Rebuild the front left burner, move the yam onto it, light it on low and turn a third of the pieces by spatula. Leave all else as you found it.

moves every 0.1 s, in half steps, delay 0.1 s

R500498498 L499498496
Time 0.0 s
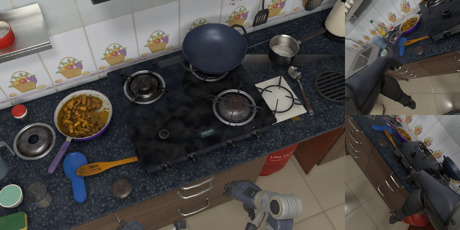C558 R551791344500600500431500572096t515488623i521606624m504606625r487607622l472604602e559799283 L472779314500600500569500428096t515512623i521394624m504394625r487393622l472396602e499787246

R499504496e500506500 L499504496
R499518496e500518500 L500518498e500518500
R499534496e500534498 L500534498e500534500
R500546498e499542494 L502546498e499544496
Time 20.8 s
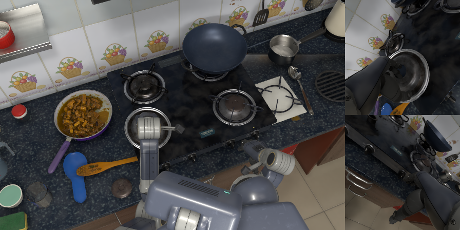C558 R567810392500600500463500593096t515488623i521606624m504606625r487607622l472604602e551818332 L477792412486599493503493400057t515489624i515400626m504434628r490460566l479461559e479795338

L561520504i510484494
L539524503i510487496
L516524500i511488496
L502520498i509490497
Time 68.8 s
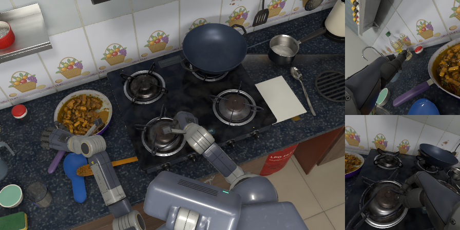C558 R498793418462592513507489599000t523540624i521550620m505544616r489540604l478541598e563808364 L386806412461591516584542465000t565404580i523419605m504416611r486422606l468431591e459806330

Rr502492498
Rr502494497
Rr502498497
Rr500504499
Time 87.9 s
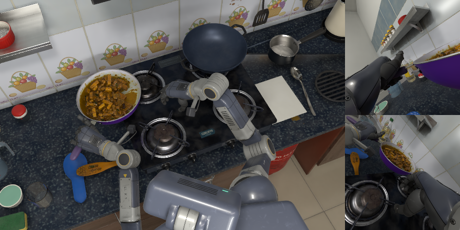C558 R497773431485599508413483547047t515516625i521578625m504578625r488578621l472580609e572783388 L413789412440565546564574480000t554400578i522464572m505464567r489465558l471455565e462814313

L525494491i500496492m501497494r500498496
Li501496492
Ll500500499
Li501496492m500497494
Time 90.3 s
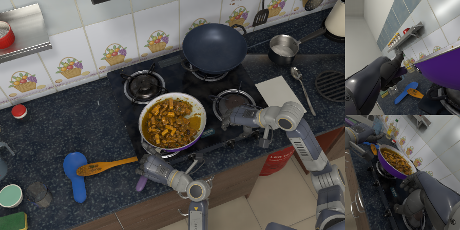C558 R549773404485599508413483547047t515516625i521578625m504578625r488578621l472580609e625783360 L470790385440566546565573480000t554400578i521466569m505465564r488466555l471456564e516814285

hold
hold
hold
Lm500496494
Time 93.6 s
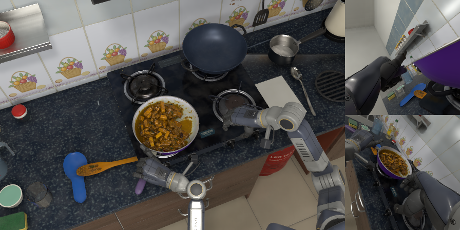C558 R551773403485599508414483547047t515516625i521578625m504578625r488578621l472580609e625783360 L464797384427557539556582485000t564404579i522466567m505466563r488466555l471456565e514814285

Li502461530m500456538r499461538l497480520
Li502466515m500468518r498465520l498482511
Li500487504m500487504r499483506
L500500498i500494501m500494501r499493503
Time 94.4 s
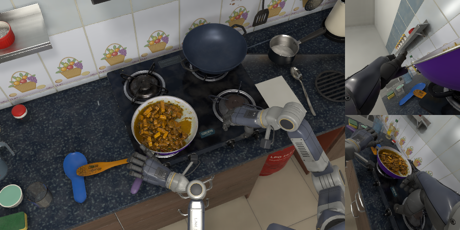C558 R551773403485599508414483547047t515516625i521578625m504578625r488578621l472580609e625783360 L464797384428557539557581486000t565404580i523420604m505416611r487422606l469431591e514814285

hold
hold
hold
L499500496
hold
L500500498
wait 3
Rt500498500i500503501m500501500
Rt500491501i501511502m501507501r500489496l501496500
Rt500481500i501517501m501517501r501473483l503481495
Rt501476499i502522498m502524500r502463459l507461477
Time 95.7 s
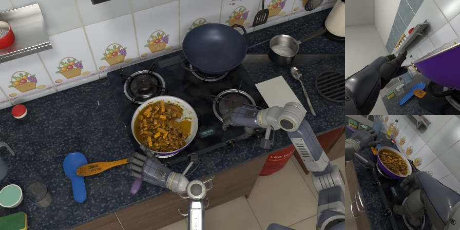C558 R551773403485599508414483547059t514510625i522586627m504582626r488571619l473577609e625783360 L465797384428557539557581486000t565404580i523420604m505416611r487422606l469431591e514814285

Rt501481498m502521499r502475453l505464457
Ri501510498r502490468l503482460
Rr501499488l500498478
Rr500500498l500501491
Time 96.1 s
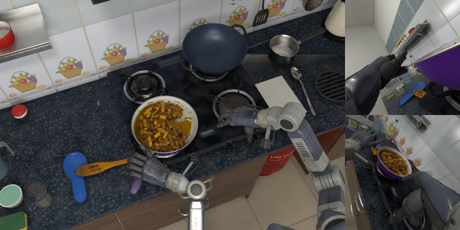C558 R551773403485599508414483547096t516489623i523605625m506606626r490540571l478538565e625783360 L465797384428557539557581486000t565404580i523420604m505416611r487422606l469431591e514814285

Rr500501496
hold
hold
Re514490502
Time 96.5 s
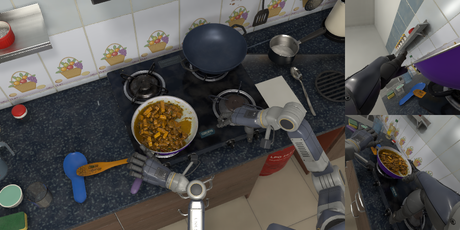C558 R551773403485599508414483547096t516488623i523604625m506606626r490540567l478539560e625783360 L465797384428557539557581486000t565404580i523420604m505416611r487422606l469431591e514814285

Re533472504
Re541466503
Re540464501
R497506492t499511502i500494501m500493500e534474498 L498498498
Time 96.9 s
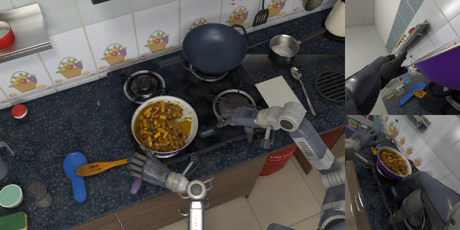C558 R551773403485599508414483547096t516488623i523604625m506606626r490540567l478539560e631778360 L465797384428557539557581486000t565404580i523420604m505416611r487422606l469431591e514814285

R487526479t499517502i500488501m500488500e517502490 L496490499
R477550465t500515501m500489500e502532482 L492480499
R472570455t500510500m500488500 L492466499
R467584450502500500500t500509500i501494499m500488500 L492454499
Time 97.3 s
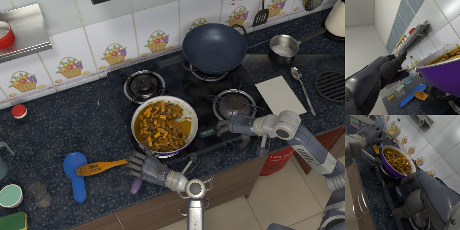C558 R547781399485599508414483547074t515504625i523592626m506595625r490540567l478539560e636778358 L464794384428557539557581486000t565404580i523420604m505416611r487422606l469431591e514814285

R461588445506498499500t500512500i501491500m500488500 L492444499498502500500
R454582443514494498500t500511500i500491500m500488500 L488440502498504498500
R451570450526492497500t500509500i500490500m500488500e485548460 L482442500495506495500
R452558458531490494500t500509500i500490500m500488500 L476452501491508491500
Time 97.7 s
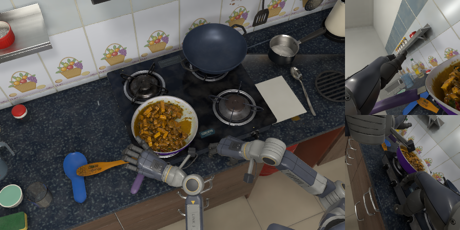C558 R539799388485598515412480544049t515516625i524583626m506579626r490540567l478539560e633792349 L462782385430559539558580483000t565404580i523420604m505416611r487422606l469431591e515812290

R455544467533488494500t500509500i500488500m500488500 L468466502486512488500
R460532475536488495500t500509499i500487499m500494499 L464480503484516486500
R463526481536488495500t500505499i500492499m500495499 L464490505484518484500
R466522484536488495500i500498499 L466496504484520484500
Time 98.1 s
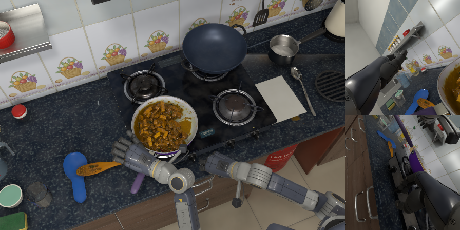C558 R528809382487590541408474528024t515528624i524566625m506566625r490540567l478539560e629801341 L454776386442571539563570467000t565404580i523420604m505416611r487422606l469431591e515808298

R466518488534488496500t501508498i499497499m500495499r500500498l501501498 L466498504484518486500
R466516490534488496500t500499500i499500500m500501500r500500499l500501500 L468500504484518486500
R466516490535488493500t501507498i499496499m500497499r500500498l500501499 L466500504482518484500
R466516490535488493500t500497501i501502501m500501501r500500501l500500501 L466500504482518484500
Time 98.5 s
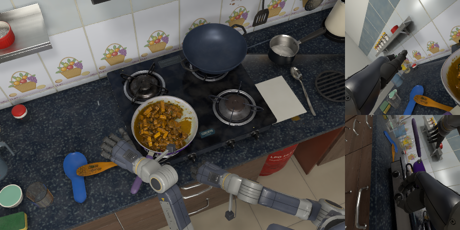C558 R522812381486579559405472514019t515531623i523565625m506564624r490540565l479539559e627804338 L448777388454581537565559452000t565404580i523420604m505416611r487422606l469431591e513805303

R468516488534488496500t500505499i500498500m500497500r500500499l500500499 L466500504484518484500
R470516488534486496500t501510497i500496499m500495498r500500497l500500497 L469502506484520484500
R471516492536488495500t500497501i500499500m500502500r500500501l500500501 L469504508484520484500e475462542
R471518494536488495500l500500501 L469506510482518486500
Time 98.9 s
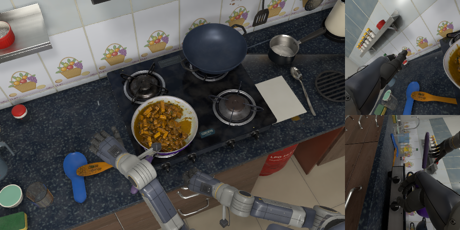C558 R515815380482562577403474498008t516538622i523562624m506560623r490540563l478540557e624807334 L441778389469590530563543436000t565404580i523420604m505416611r487422606l469431591e508799312

R470518490534488496500r500500502 L471512510482518486500
R471516492534488496500m500501501l500500501 L473518512484520488500
R469516492536488495500i500501500 L474526514484522488500
R469516492536488495500e482516472 L476534515484522488500
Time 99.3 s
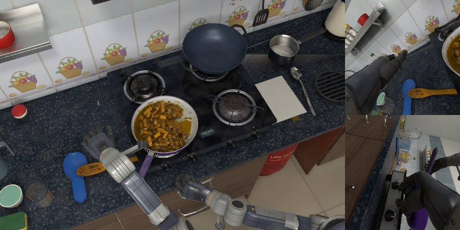C558 R508818379477541588403480483020t515529624i523564625m506565625r490540566l478539559e621810328 L436782392483596522556528422000t565404580i523420604m505416611r487422606l469431591e501791320

R471518494536488495500e479516466 L480544519485522490500
R473516495534488496500e476520455 L485550522487522494500
R475514495530488496500e470520443 L489550522489520493500
R479514495528490496500e471516451 L492548519489518493500
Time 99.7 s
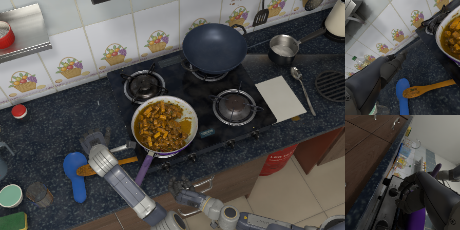C558 R501821378469518593405490471021t515529624i523565625m506565625r490540566l478539560e617815319 L432792396493599512543514411000t565404580i523420604m505416611r487422606l469431591e494786322

R478516501526492495500 L491548521489520495500
R474516514526492495500 L491554523487522496500
R477506523520492497500 L493552521489520495500
R486498528 L496544519491516495500
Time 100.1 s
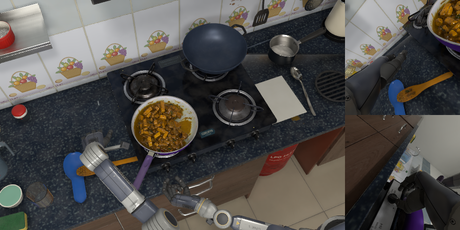C558 R495824380464502593407499464021t515529624i523565625m506565625r490540566l478539560e612816318 L430804401498600503529503404000t565404580i523420604m505416611r487422606l469431591e487782324

R494496517 L499524510496510499500
L500506500
hold
hold
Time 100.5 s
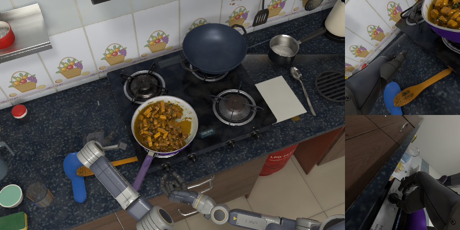C558 R493824383463500593407500463021t515529624i523565625m506565625r490540566l478539560e612813326 L429809403500600500523500403000t565404580i523420604m505416611r487422606l469431591e484780324

hold
hold
L502498500
R504498499 L504498499
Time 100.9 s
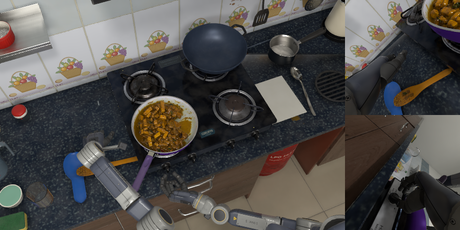C558 R493824383463500593407500463021t515529624i523565625m506565625r490540566l478539560e612813326 L429809403500600500523500403000t565404580i523420604m505416611r487422606l469431591e484780324

L504498499
hold
hold
hold
R500500502
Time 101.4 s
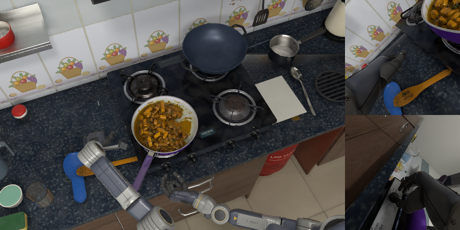C558 R493824383463500593407500463021t515529624i523565625m506565625r490540566l478539560e612813326 L429809403500600500523500403000t565404580i523420604m505416611r487422606l469431591e484780324

R497500504
R497498508
R497498508
R497498508
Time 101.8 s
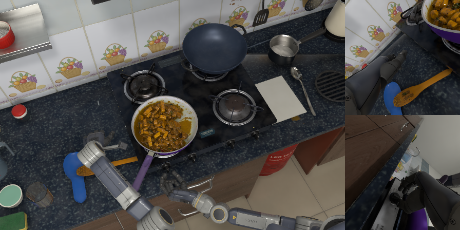C558 R493824384463500593407500463021t515529624i523565625m506565625r490540566l478539560e611813328 L429809403500600500523500403000t565404580i523420604m505416611r487422606l469431591e484780324

R497498508
R497500508
R495500509
R495498509
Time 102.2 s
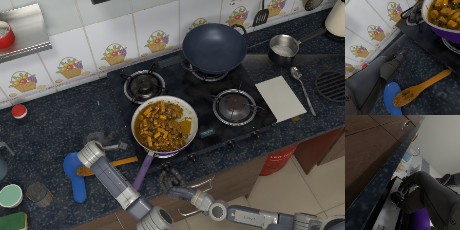C558 R492824386463500593407500463021t515529624i523565625m506565625r490540566l478539560e610812330 L429809403500600500523500403000t565404580i523420604m505416611r487422606l469431591e484780324

R495498509
R497496508
R497496508
R497496508
